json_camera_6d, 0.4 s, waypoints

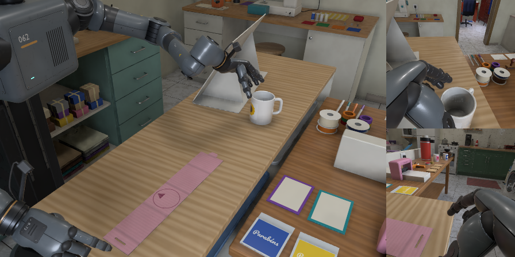R -213 231 670, 46 50 73, 76 21 -62, 54, tips 17 -1 124, 28 94 125, 6 44 75, -13 40 66. L 202 -138 1094, 56 80 21, -41 49 -77, 96, tips 17 13 122, 29 -105 124, 6 -107 125, -18 -107 121. Camera 616, 0 -84 -54
{"right": {"position": [-0.213, 0.231, 0.670], "rotation": [0.463, -0.841, 0.281, 0.757, 0.210, -0.618], "gripper": 0.054, "thumb": [0.017, -0.001, 0.124], "index": [0.028, 0.094, 0.125], "middle": [0.006, 0.044, 0.075], "ring": [-0.013, 0.040, 0.066]}, "left": {"position": [0.202, -0.138, 1.094], "rotation": [0.718, -0.345, -0.605, -0.410, 0.493, -0.768], "gripper": 0.096, "thumb": [0.017, 0.013, 0.122], "index": [0.029, -0.105, 0.124], "middle": [0.006, -0.107, 0.125], "ring": [-0.018, -0.107, 0.121]}}

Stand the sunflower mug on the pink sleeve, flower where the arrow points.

{"right": {"position": [-0.213, 0.231, 0.670], "rotation": [0.463, -0.841, 0.281, 0.757, 0.210, -0.618], "gripper": 0.054, "thumb": [0.017, -0.001, 0.124], "index": [0.028, 0.094, 0.125], "middle": [0.006, 0.044, 0.075], "ring": [-0.013, 0.040, 0.067]}, "left": {"position": [0.226, -0.127, 1.130], "rotation": [0.756, -0.396, -0.522, -0.281, 0.524, -0.804], "gripper": 0.096, "thumb": [0.017, 0.013, 0.122], "index": [0.029, -0.107, 0.124], "middle": [0.006, -0.107, 0.125], "ring": [-0.018, -0.107, 0.121]}}
